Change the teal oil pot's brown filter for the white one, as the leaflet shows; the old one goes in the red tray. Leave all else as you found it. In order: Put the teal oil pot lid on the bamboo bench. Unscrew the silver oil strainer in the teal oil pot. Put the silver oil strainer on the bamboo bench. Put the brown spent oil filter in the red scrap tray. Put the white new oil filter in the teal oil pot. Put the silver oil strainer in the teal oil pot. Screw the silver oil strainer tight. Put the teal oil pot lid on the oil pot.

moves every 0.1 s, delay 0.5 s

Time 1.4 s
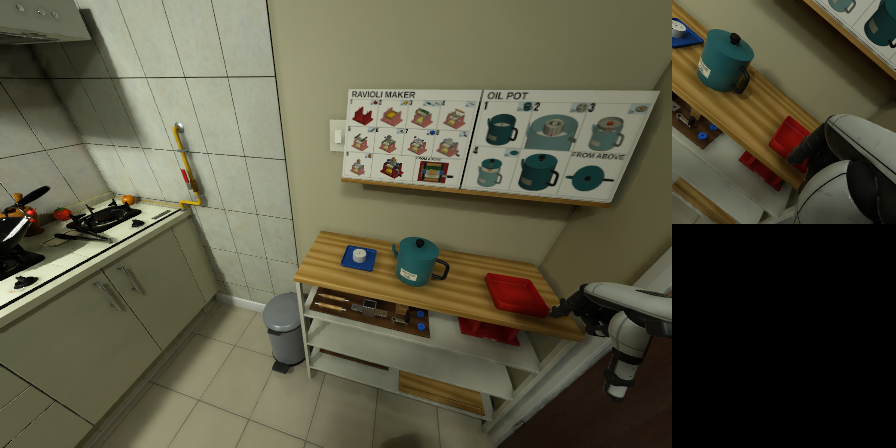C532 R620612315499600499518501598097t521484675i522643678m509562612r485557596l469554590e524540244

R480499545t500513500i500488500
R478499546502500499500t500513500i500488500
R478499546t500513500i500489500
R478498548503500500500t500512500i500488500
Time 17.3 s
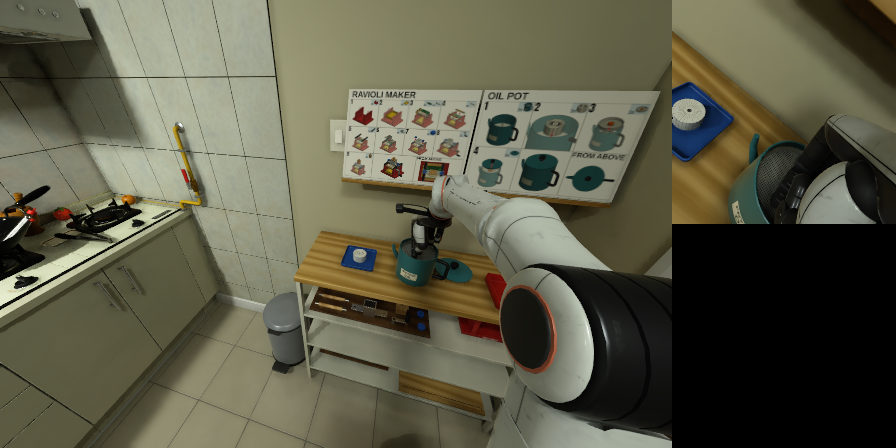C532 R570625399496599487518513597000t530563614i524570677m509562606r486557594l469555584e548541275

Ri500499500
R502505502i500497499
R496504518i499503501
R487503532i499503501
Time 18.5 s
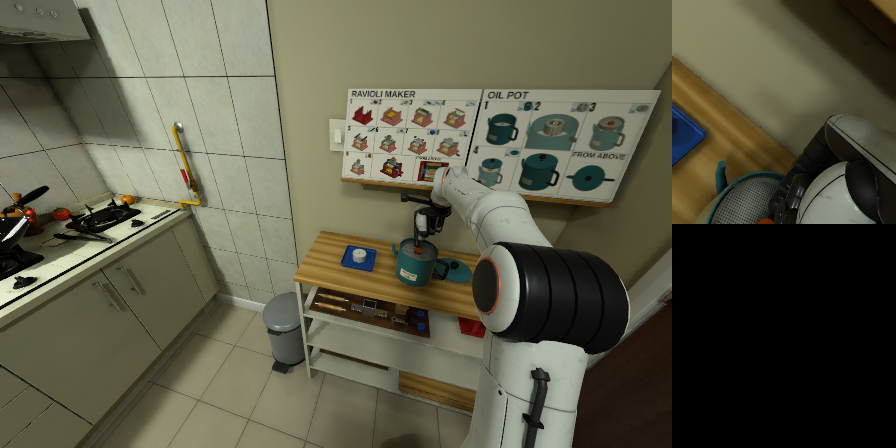C532 R568626416496599485518515597000t530563614i526560673m509562606r486557594l469555584e549547289

R540500509
R531500527
R511500539i499505502
R491499541i499506503
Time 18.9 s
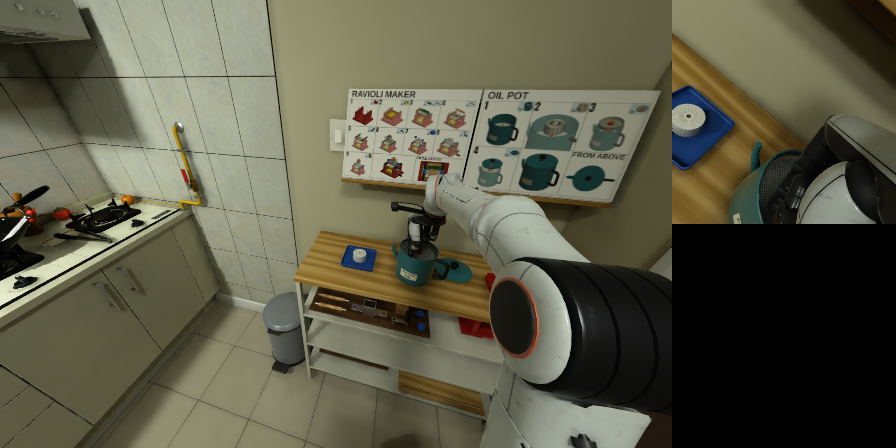C532 R566626401497599487518514597000t530563614i526559673m509562606r486557594l469555584e547541275

R470499529i499507503
R459499512i499507503
R458500490i499507502
R467500472i498508503
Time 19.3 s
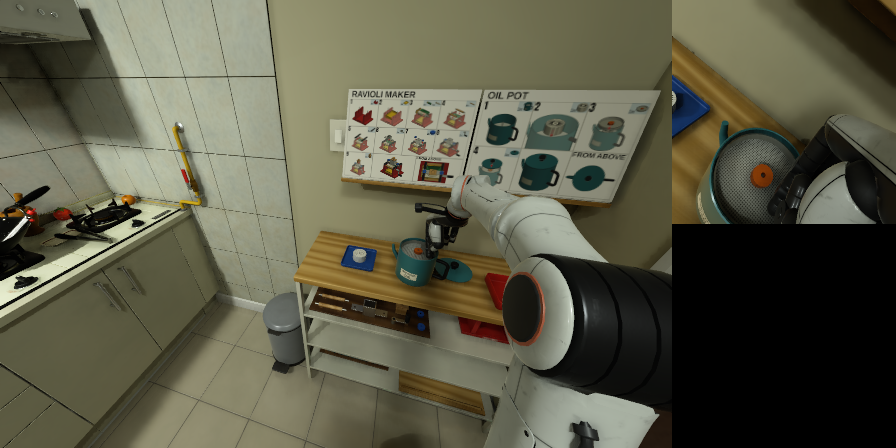C532 R580626405496599486518515597000t530563614i526558673m509562606r486557594l469555584e552544282

R486500460
R507501457i499506502
R528503467i499502501
R541503485
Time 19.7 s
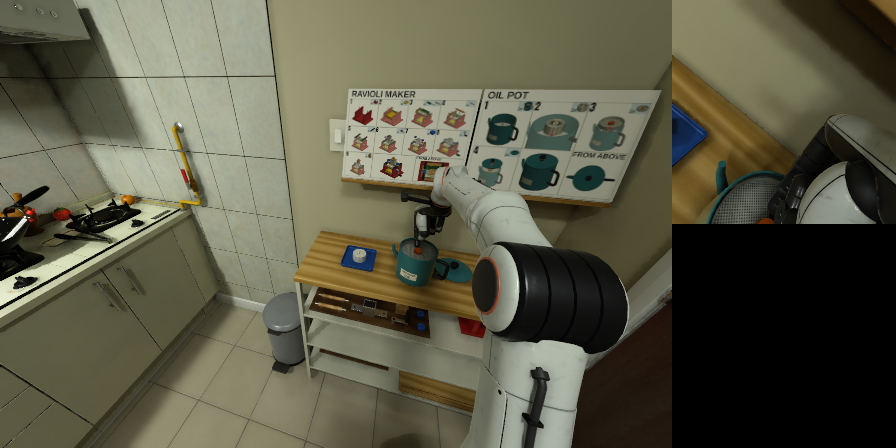C532 R568625417496599485518515597000t530563614i526561674m509562606r486557594l469555584e549547290

R540502508i499502501
R531502527i500502500
R511502539i499503501
R491501541i500502501
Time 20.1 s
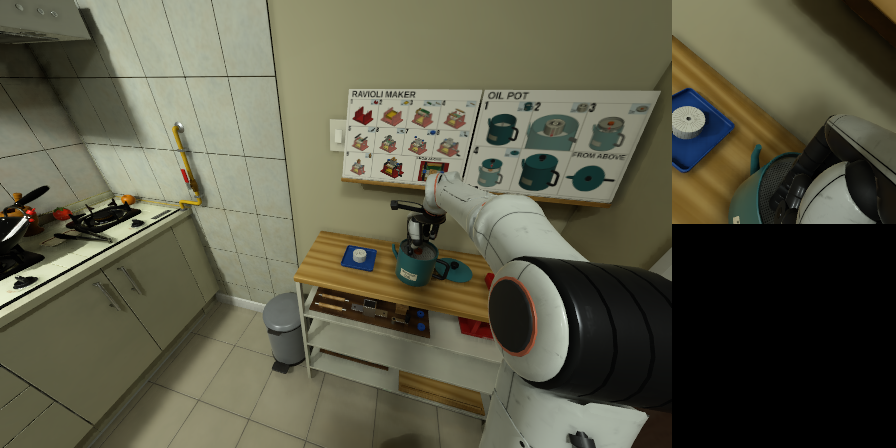C532 R566625401497599487518514597000t530563614i525565676m509562606r486557594l469555584e548541275

R471500529i500502501
R459500512
R459500489i499504501
R467500471i499503501
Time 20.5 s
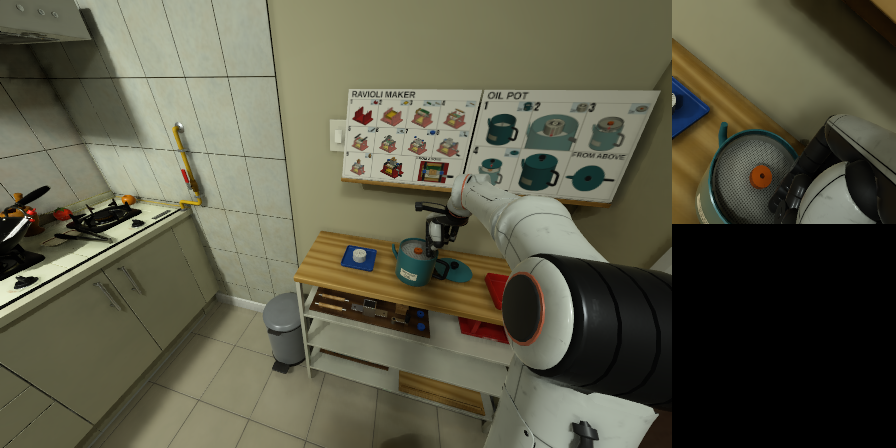C532 R581625407496599486518515597000t530563614i526561674m509562606r486557594l469555584e553546287

R487500459i499502501
R508501457
R528501468i500499500
R540501486
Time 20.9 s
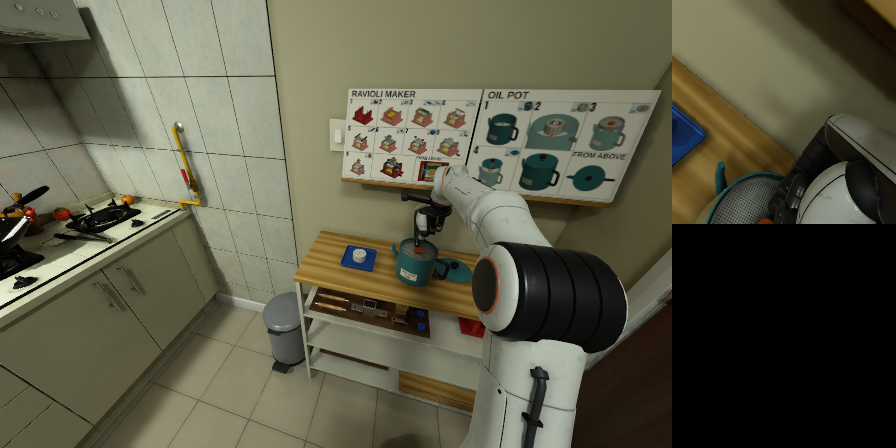C532 R570625417496599485518516597000t530563614i526561674m509562606r486557594l469555584e551549292

R540501509i499502500
R531501528i499504501
R512501538i499503500
R492501540i499502500
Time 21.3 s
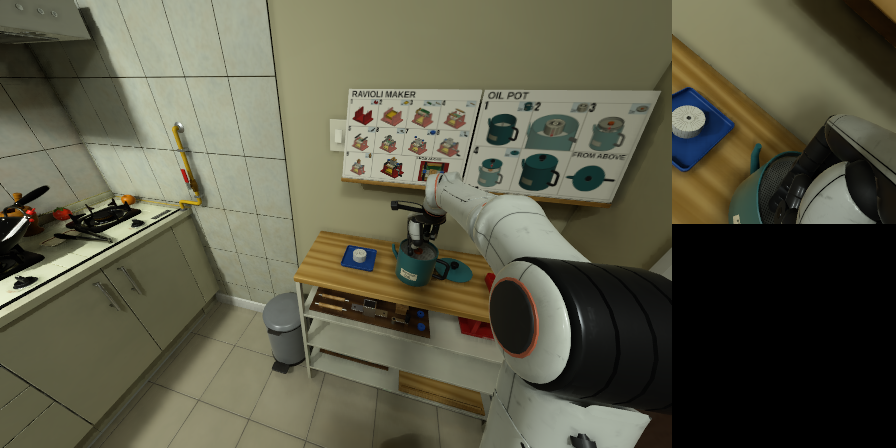C532 R566625401497599487518514597000t530563614i525563675m509562606r486557594l469555584e548541275

R471501530i499503501
R459500514i499504501
R463495499
R474490490i499505501
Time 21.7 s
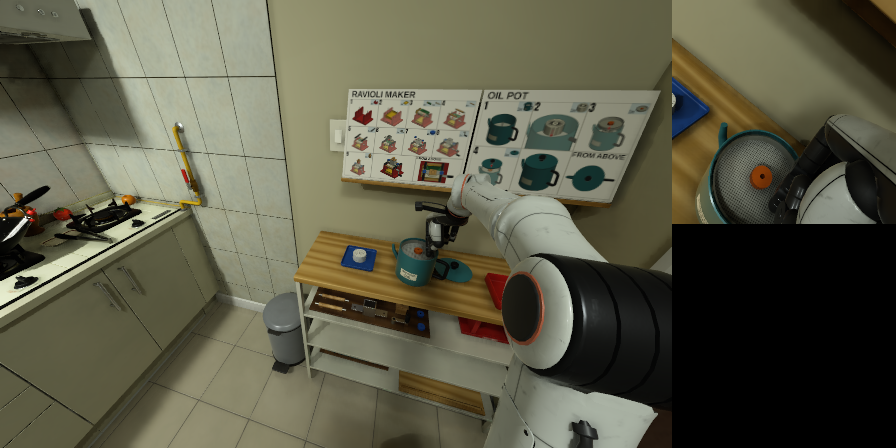C532 R581625407496599486518515597000t529562614i525563675m509562606r486557594l469555584e553546287

R491486486504504499500
R505487486507509498500i499503501
R511488486508511498500
R512489486508511498500
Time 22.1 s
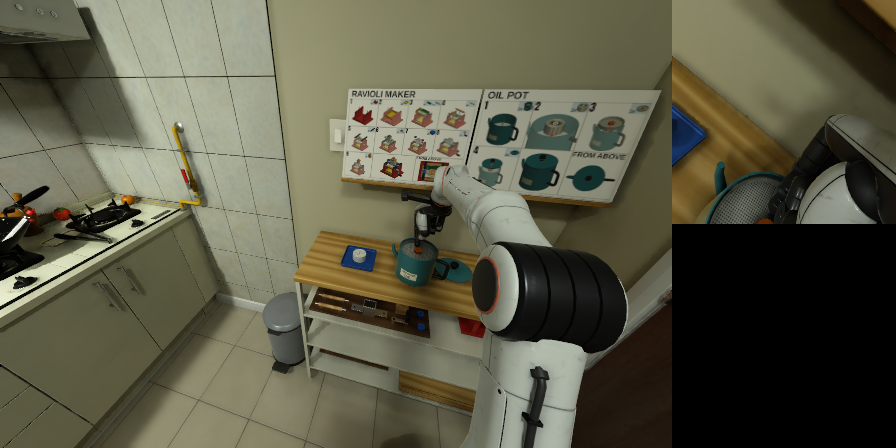C532 R568625417496599485518516597000t529561614i525563675m509562606r486557594l469555584e550548291

R510490488507510498500
R508491490506507498500
R505494494503504498500
hold
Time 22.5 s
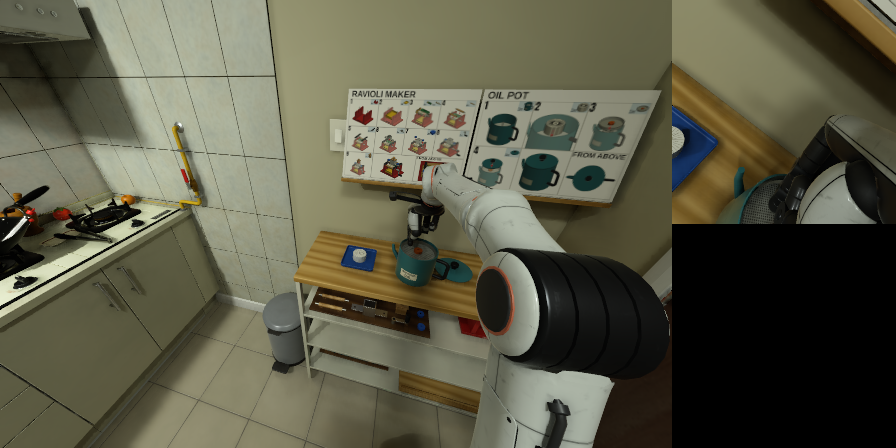C532 R566620412497600493527508596000t530562614i525564676m509562606r486557594l469555584e547543280

hold
hold
Ri499503501
Rt500502505i498514504
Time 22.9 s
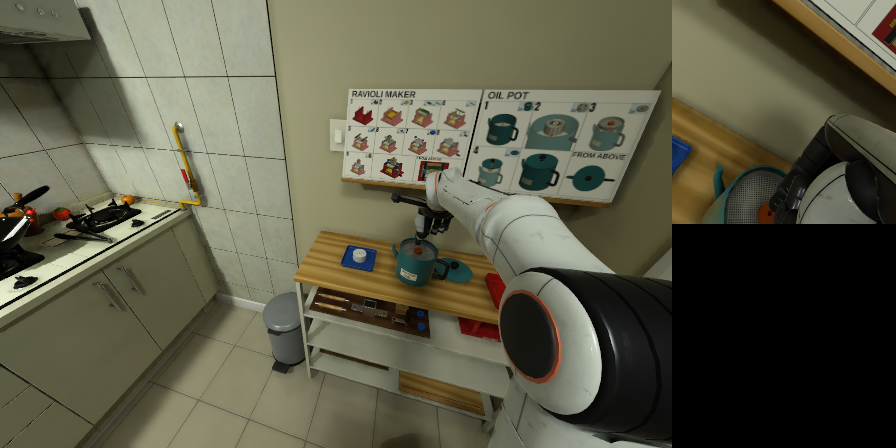C532 R570617409499600502539498592000t530562614i525565676m509562606r486557594l469555584e546541273

Rt497490540i496539507
Rt493456561i495565503
Rt493430552i498565498l501500500
Rt495433522i500543495
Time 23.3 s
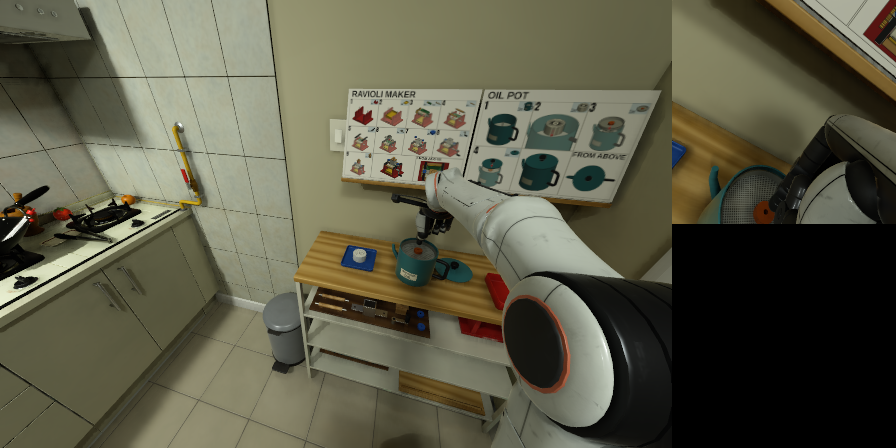C532 R571616409500600503540497592000t530562614i525565676m509562606r486557594l469555584e546540272

Rt498464502i501525494
Rt500487498
Rt500495499
hold
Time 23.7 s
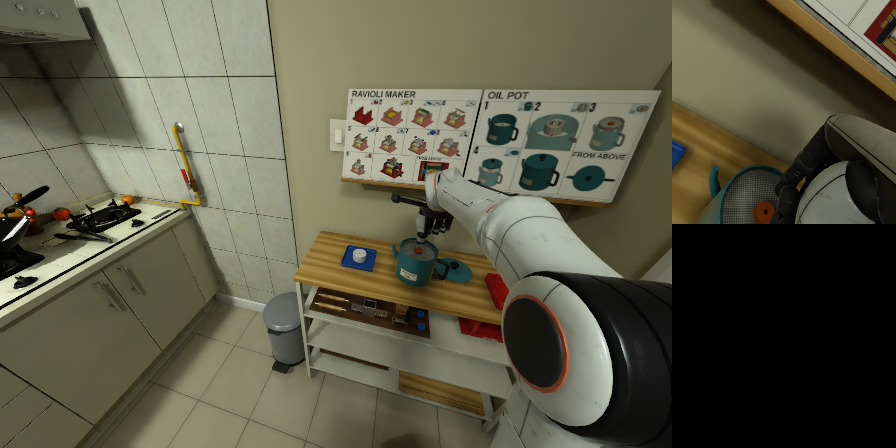C532 R571616409500600503540497592027t525539666i520613683m509562606r486557594l469555584e546540273

hold
hold
hold
Rt500504501i500492502
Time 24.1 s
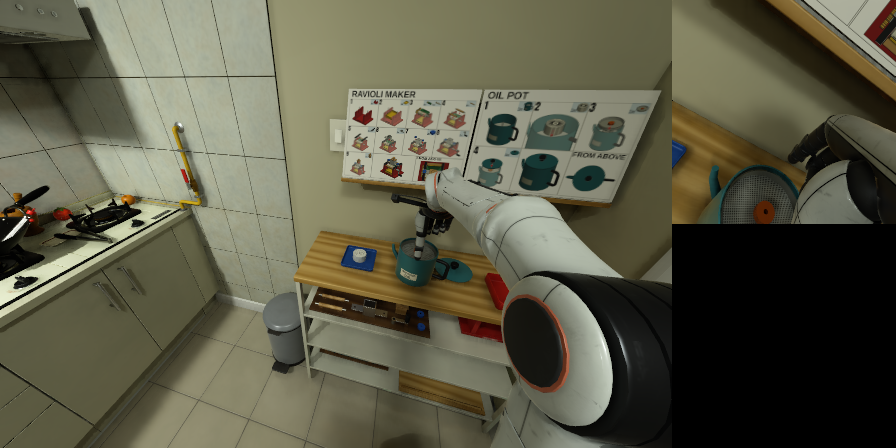C532 R571616409500600503540497592096t522487676i521648676m509562606r486557594l469555584e546540273

R500500498t500509501i500486502
Rt500514501i500483501
Rt500512501i500487500
Ri500488500
Ri500487500
Rt500502498i500487500
Rt500508499i500488500
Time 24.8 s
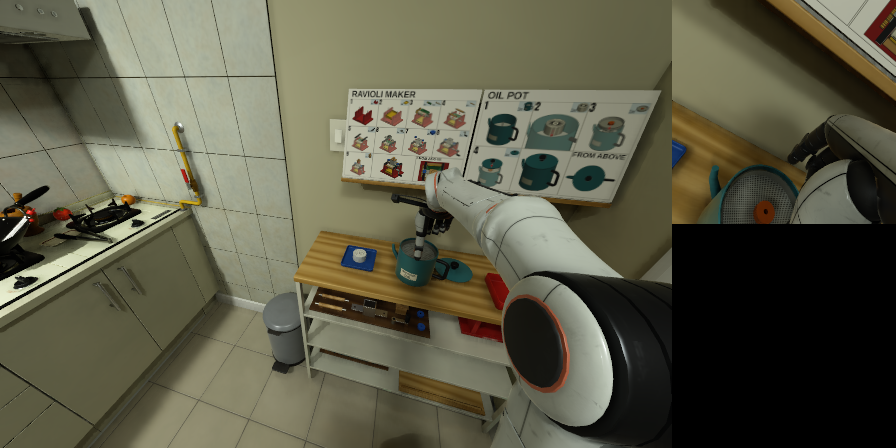C532 R571616408500600503540497592092t521488676i521641678m509562606r486557594l469555584e546540272

Rt500510499i500488500
Rt500511500i500488500
Rt500512500i500488500
Rt500512500i500488500
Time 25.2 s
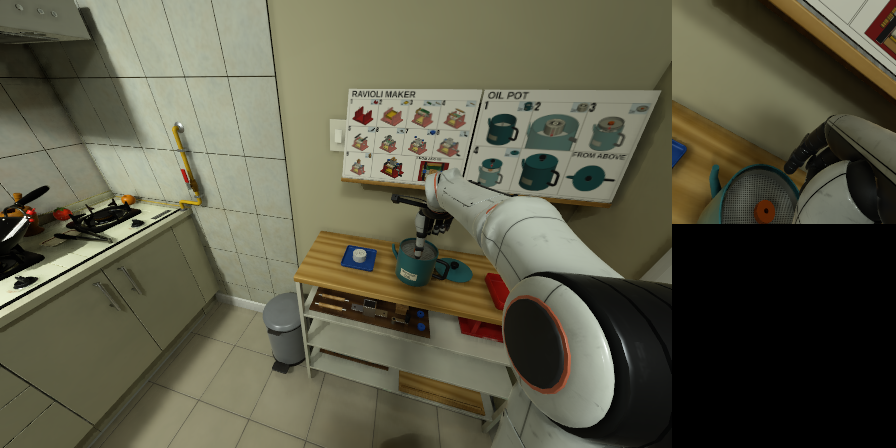C532 R571616408500600503540497592070t522500677i521620678m509562606r486557594l469555584e546540272

Rt500511500i500495500
Rt500511500i500495500
Rt500511500
Rt500511500
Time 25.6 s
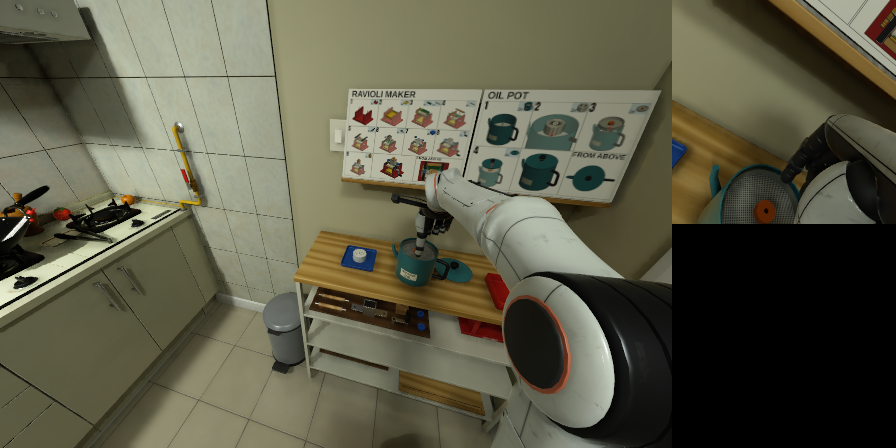C532 R571616408500600503540497592050t522512677i521605678m509562606r486557594l469555584e546540272

Rt500501500i500498500
Rt500504499i500493498m500500498r500501498l501500499
Rt500503500i499500500m500501500r500501500l501500500
Rm500500501
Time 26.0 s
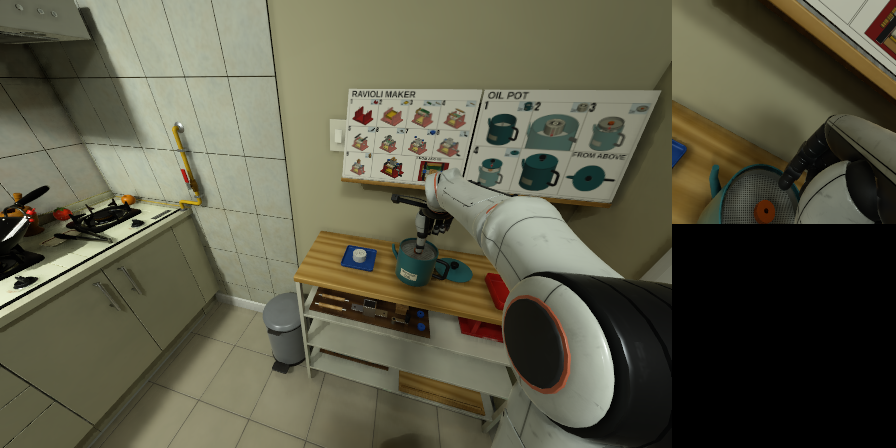C532 R571616408500600503540497592032t522526677i522597678m509562606r486557594l469555584e546540272

Rt499503501m500500501r500500501
Rt500503499i501496499r500500499
Rt500502500i500499500r500499500
R500500499t500501500
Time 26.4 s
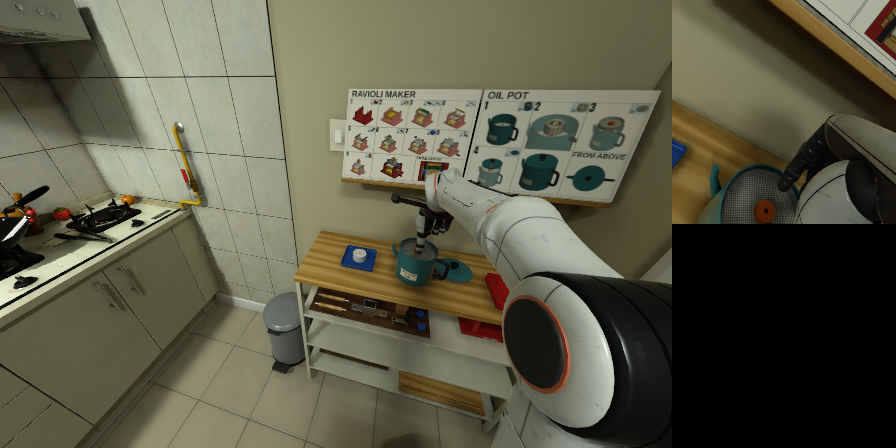C532 R571616408500600503540497592023t522533676i522592677m509562605r486557593l470555584e546540272

Ri499502500
R500501499
R500501499r500501500
R500501499
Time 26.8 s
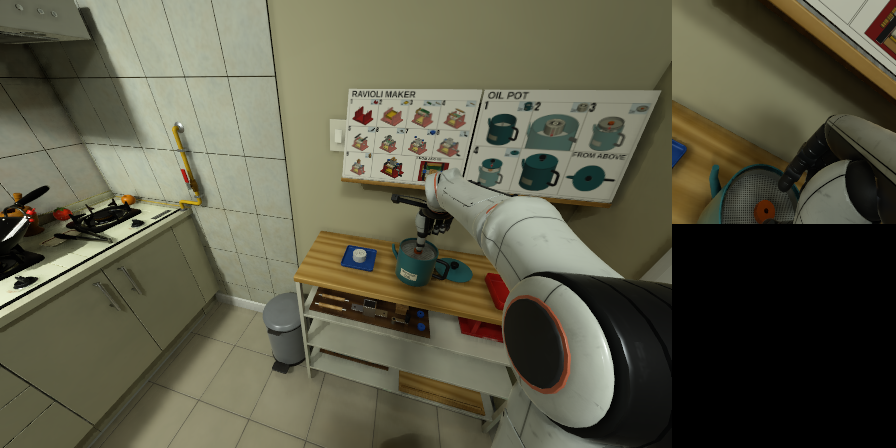C532 R571616408500600503540497592018t522538676i522593678m509562605r486557593l470555584e546540272

R500501499
R500502499
R500503499
R500504499
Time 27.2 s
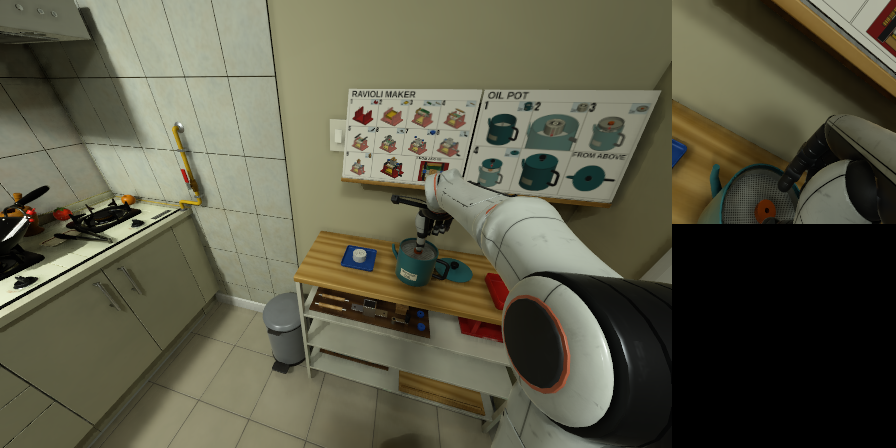C532 R570617408500600503540497592019t522538677i521595678m509562605r486557594l470555584e546540272

R500505499
R500507499
R501508498
hold
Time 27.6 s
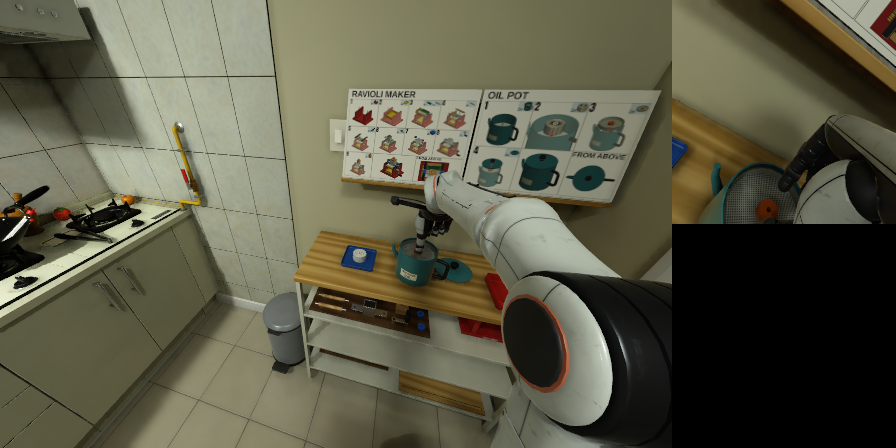C532 R570618408500600503540497592019t522538677i521595678m509562605r486557594l470555584e546540273

R500500499
hold
hold
R501504499
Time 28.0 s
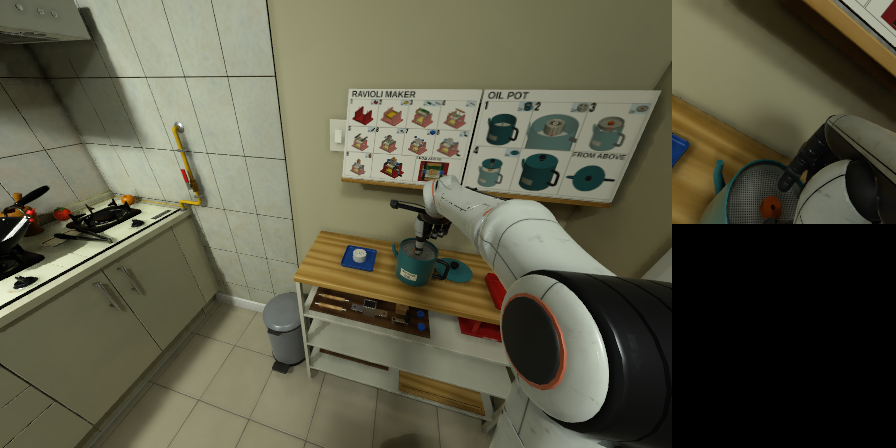C532 R570621408500600503540498592019t522538677i521595678m509562605r486557594l470555584e546541273

R501508499t500503500i500499500
R500506499t500505500i500497500
Rt500505500
Rt500506500i500496501
Rt500506499i500496500
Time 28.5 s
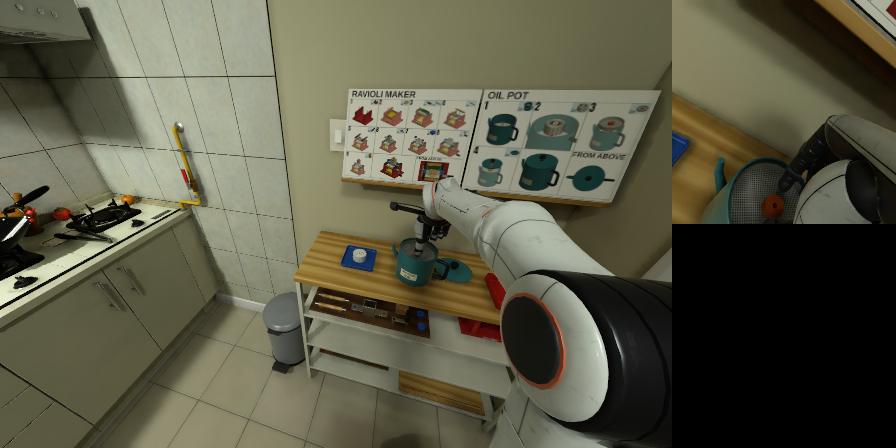C532 R570623408500600503540497592019t522538677i521595678m509562605r486557594l470555584e546541273

Rt500507499i500495500
Rt500507499i500498499
Ri500499500
Rt500501500i500498500
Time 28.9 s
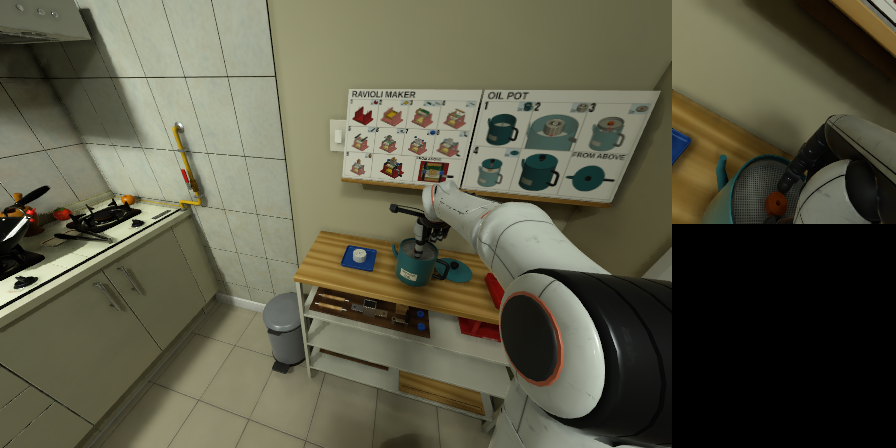C532 R570624408500600502540498592016t521540677i522592678m509562605r486557594l470555584e546541274

Rt501506498i501492498m500500499r500500499l500500499
Rt501511497i502487497m500499495r500500496l500500496
R501501499500497499500t501515496i502485496l501501496
R501501499500494499500i502486496m500500495r500500496l501501496
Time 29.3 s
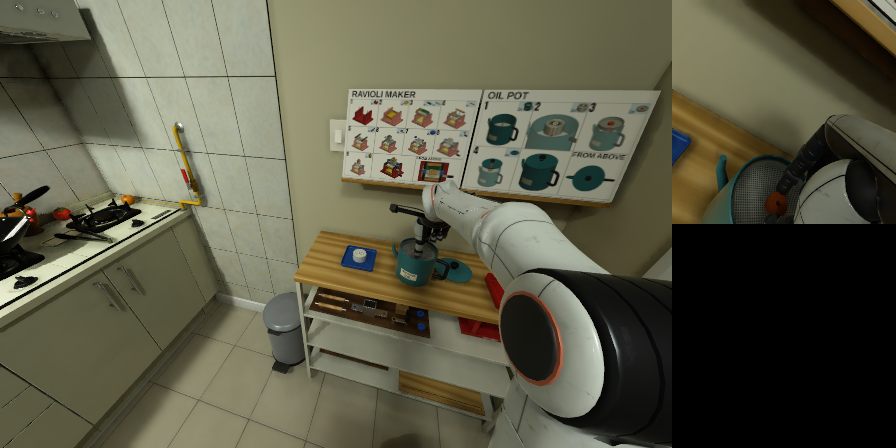C532 R570624408500600503540498592011t521544677i522590678m509562605r486557594l470555584e546541274

R501501500501491500500t501514496i502486496m500500495r500500496l501501496
R501500499501488500500r500500496
R500501499500486500500m500500496r500501496l500501497
R500500499500485500500m500500496r500501496l500501497
R501500499501485501500
R501500500501485501500t499514496m500500496r499501496l500501497
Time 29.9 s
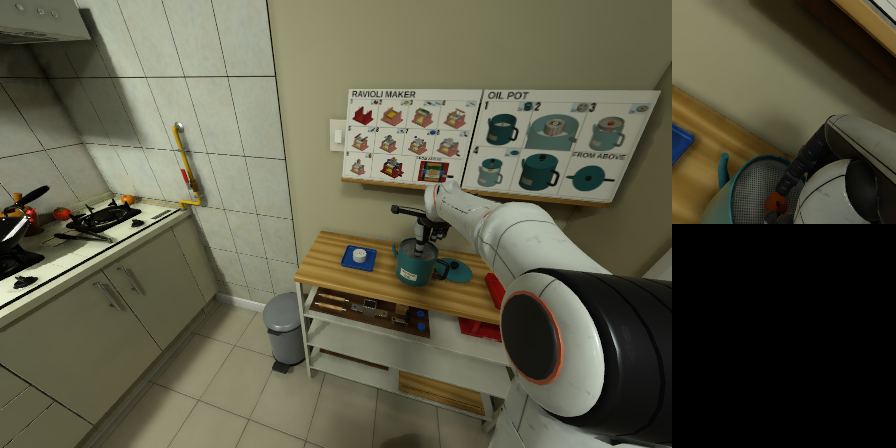C532 R570624409500600503532497595009t522545676i522588678m509562599r486557588l470556579e546541274

R500500500500487501500
R500499500500490500500m500501497r499501497l500501498
R500496499
R500493499501499501500m500502498r500502499l500501499
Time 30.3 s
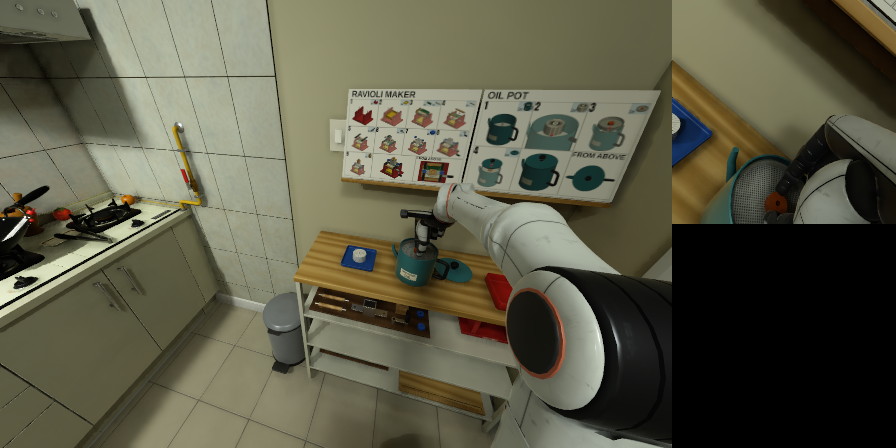C532 R570624408500600502514498599008t522545676i522588678m509562594r486558584l470558576e547541274

R500490499
R500490499
R500494499
hold
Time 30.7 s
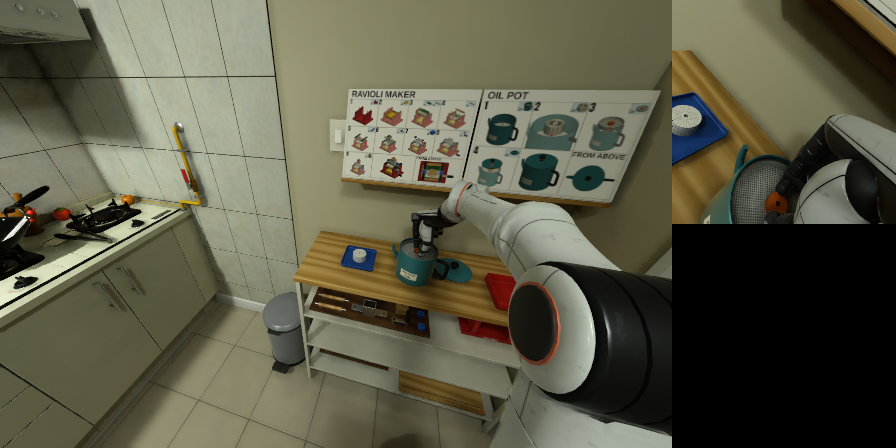C532 R570624408500600502496498600009t521545676i522588678m509562591r486559580l469559573e549542276

Rt501505499r500501499
Rt501503500i500497499
Rt500491503i498508503m499498516r500497514l501496513
Rt500496503i499506503
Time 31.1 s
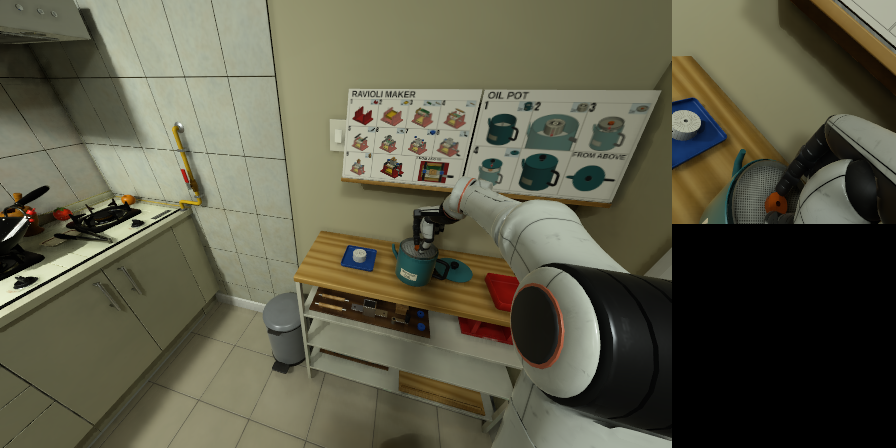C532 R570620408499600503496497600000t521553674i524579676m510564589r486560580l469560572e549541275

Ri499504503l501497510
Rt500502501i500498501
Rt500491500i499507500
Rt500485500i499514500
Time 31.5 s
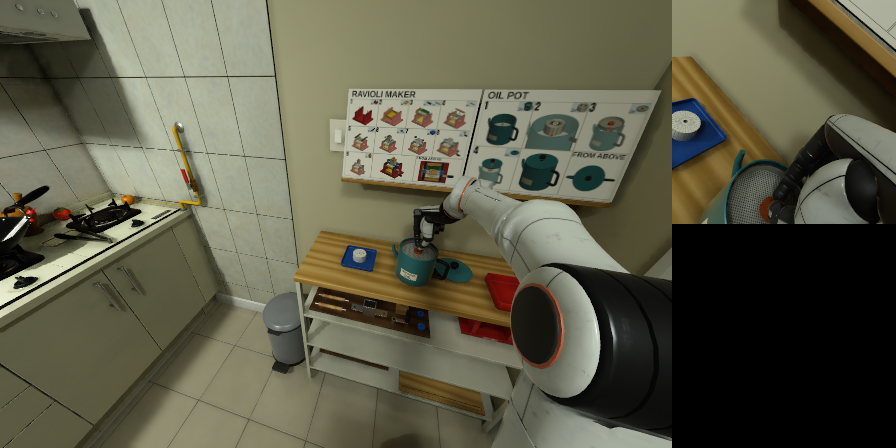C532 R570620408499600503496497600000t522556674i524577675m509563592r486560582l469558574e549541275

Rt500480500i499517500
Rt500482500i499518500
hold
hold
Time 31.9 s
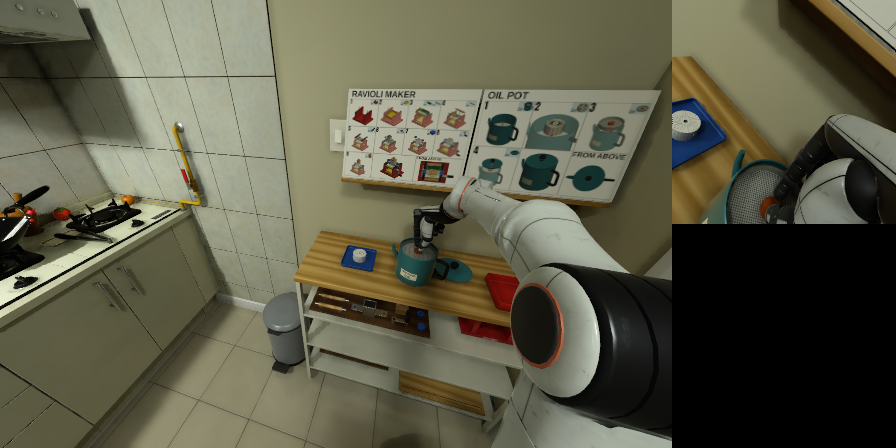C532 R570621408499600503496497600000t521552676i523581678m509562605r486557594l470555585e549541275

hold
hold
R500498499500502500500
R500496499500507500500
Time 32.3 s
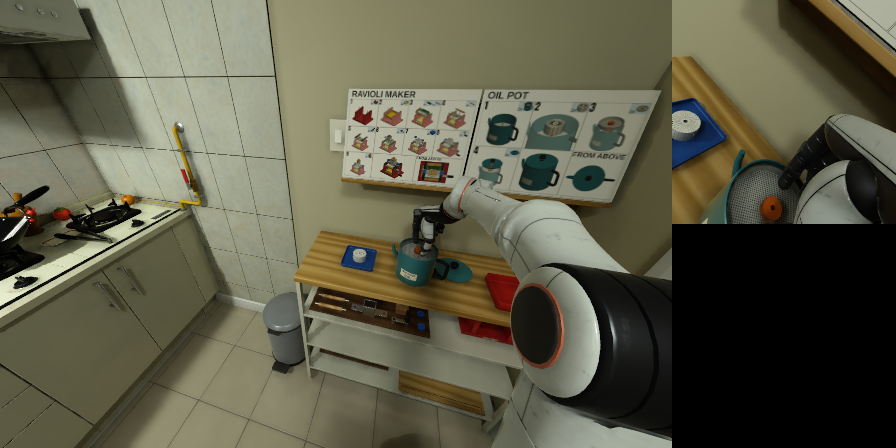C532 R570621408499600503496497600032t521530676i522603678m509562605r486557594l470555585e549541275

R500495499500512500500
R500494499500516500500
R500494500500517499500
R500493500500517499500
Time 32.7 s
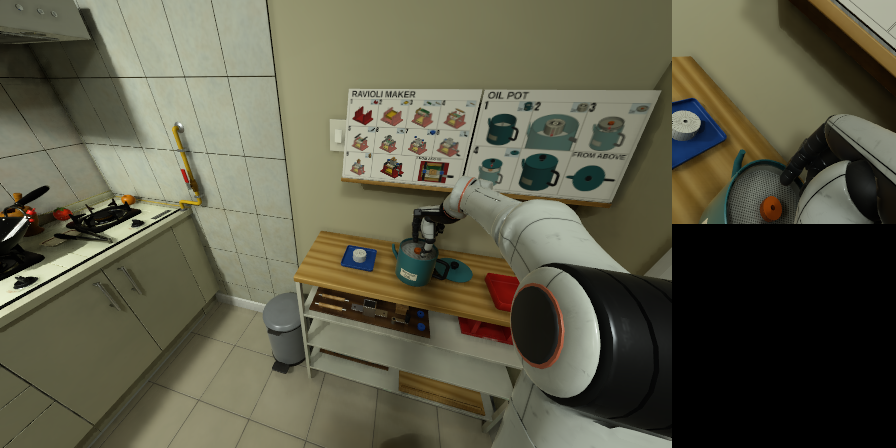C532 R570620408499600503497497600035t521528676i522605678m509562605r486557594l470555585e549541275

R500494500500516499500
R500494500500514499500
R500496500500510499500
hold
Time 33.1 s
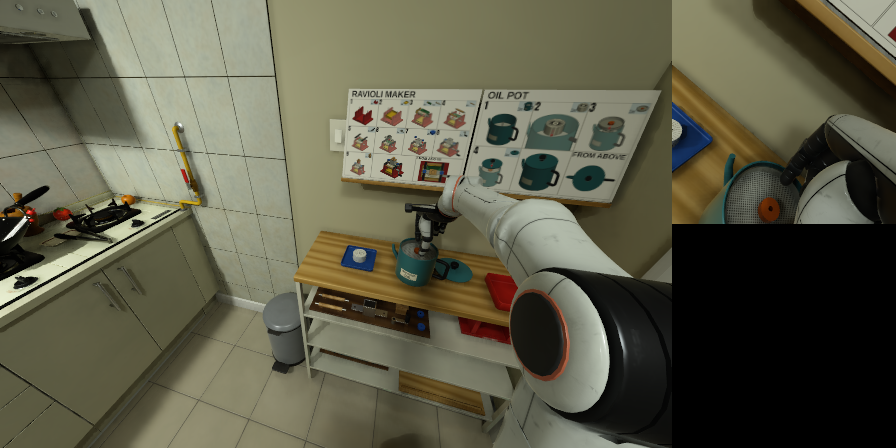C532 R570618408499600503520497598035t521527676i522605678m509562605r486557594l470555585e547541273

hold
R500499499500500500500
hold
hold
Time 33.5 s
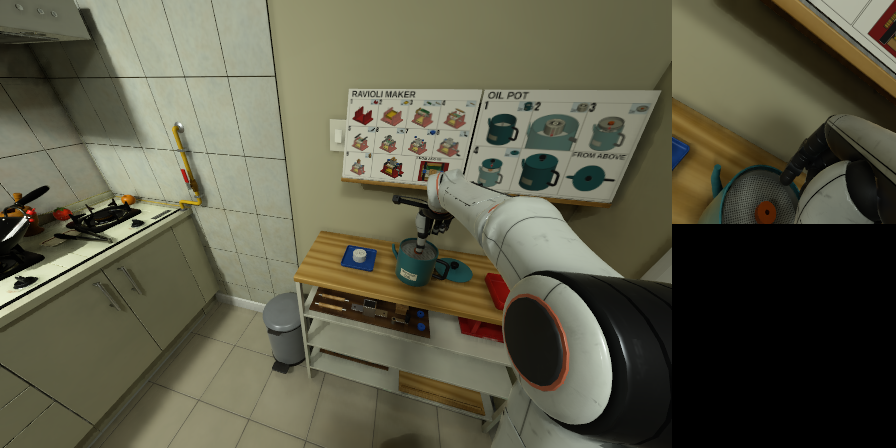C532 R571616409500600503540497592035t521527676i522605678m509562605r486557594l470555585e546541273

hold
R500502499500496500500t500503500i500497500
R500506498500492500500t500505500i500492500
R501508498500490500500t500505500i500495500
R501508498500489500500t500504500i500495500
R500508498500489501500t500504500i500496500
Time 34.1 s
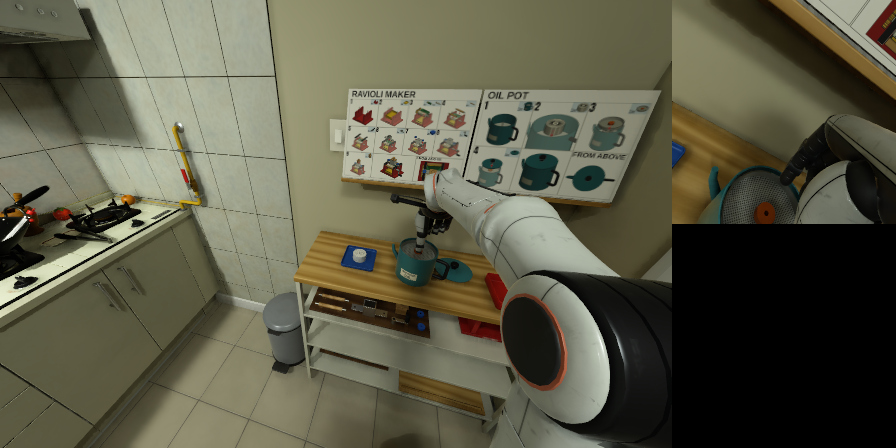C532 R571616409501600503540497592035t521527676i522605678m509562605r486557594l470555585e546541273

R500507498500491501500
R501503499t500504500
R500500499501499500500t500501500i500498500
Rt500505499i500493499m500500498r500500498l501501498
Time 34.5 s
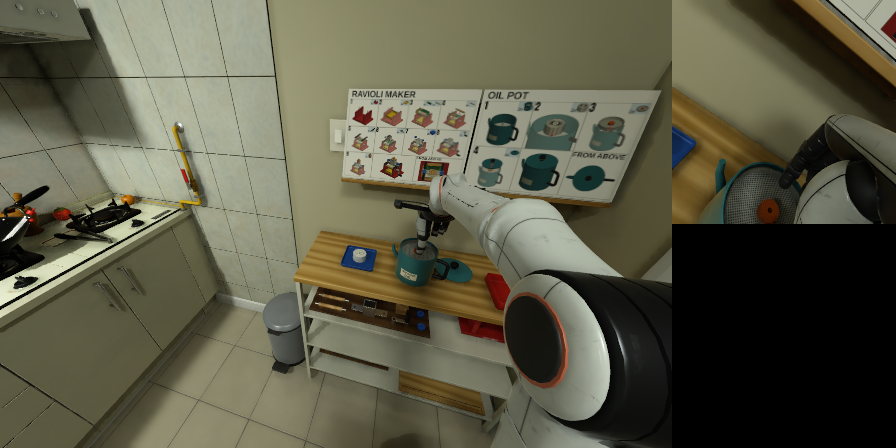C532 R571620409501600502526497596027t521533676i522599678m509562605r486557594l470555585e546541273

Rt499500500i499499500m500500501r500499500l501500500
Rt500505499i500495499m500500499r500500499l500500499
R500503499t500499500i499503500m500500502r500500501l500500501
R500507499t500501500i499498500
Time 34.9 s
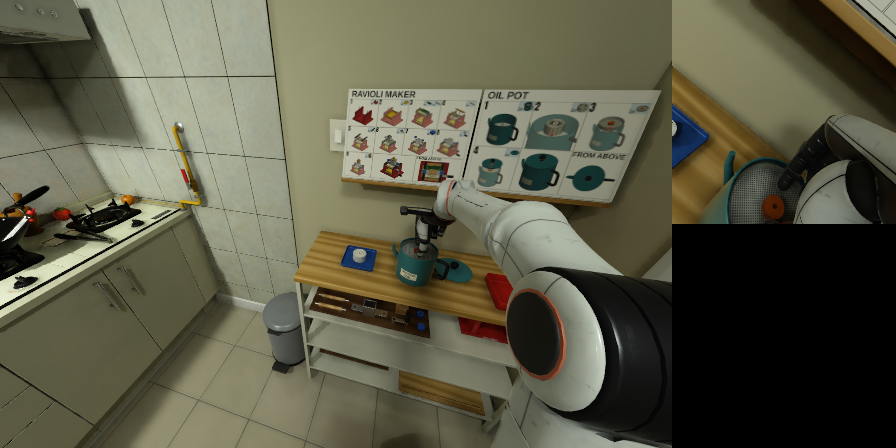C532 R570622408500600503518497598021t522536676i522596678m509562605r486557594l470555585e547541273

Rt500502501i500497501
Ri500496500
R501500499t500504501i500494500
Rt500506500i500494500
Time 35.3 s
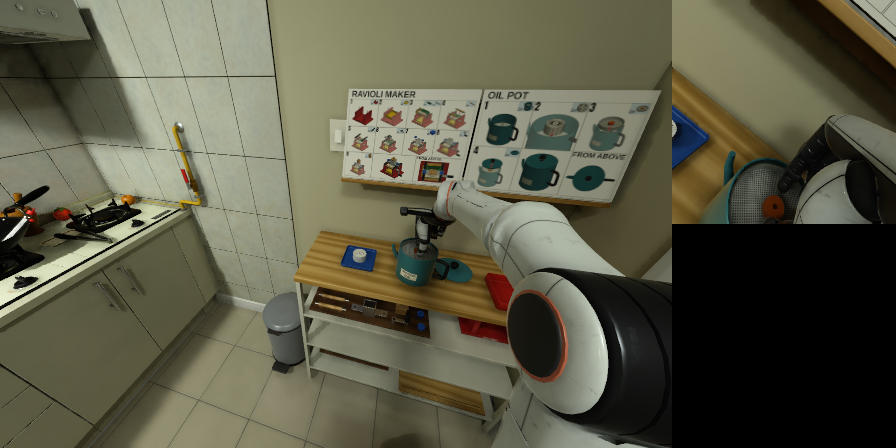C532 R570623408500600503518497598016t521540676i522592678m509561604r486557593l470555584e547541273

Rt500506500
Rt500507499i500499499
Rt500506498i501494498m500500499
Rt501512496i502488496m500500496r500500497l501500497
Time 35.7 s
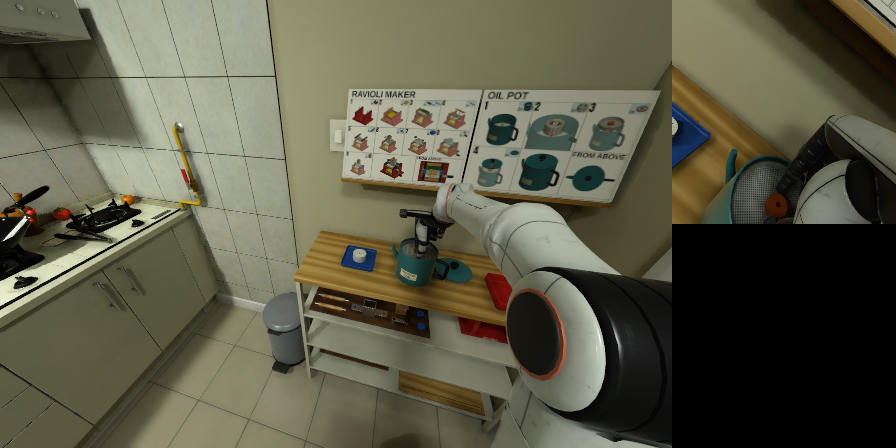C532 R570624408500600503518497598014t521540677i522590678m509561606r486557593l470556584e547541274

R500501499t501517495i503482495r500500496
Rt502518495i503482495m500500495r500500496l501501496
R500500499500504500500m500500495r500500496l501501496
R500501499500508500500r500500496
R500501499500512500500m500500496r500501496l500501497
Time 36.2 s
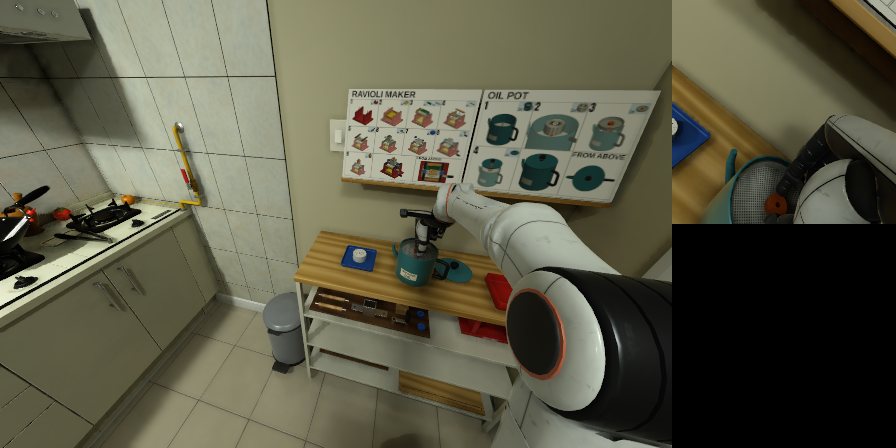C532 R570624409500600503518497598010t521543677i522587678m509562605r486557593l470556584e547541274

R500501498500514500500m500500496r500501496l500501497
R499501498500515500500
R499500499500516500500m500500496r499501496l500501497
R499500499500516499500m500500496r499501496l500501497
